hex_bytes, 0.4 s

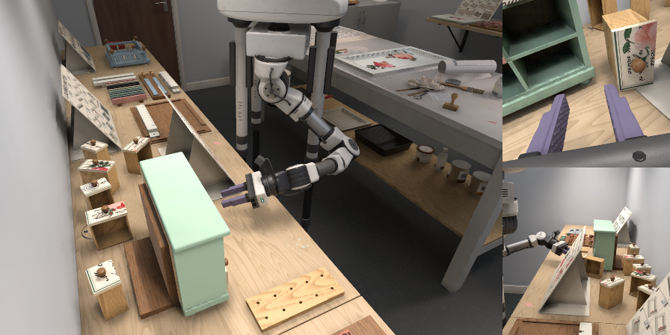R -77 640 802, -96 28 -10, -11 -1 99, 39. Base. Camera 718, 0 55 83, 100 0 0

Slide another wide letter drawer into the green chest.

7DE89788661289588E887800800800
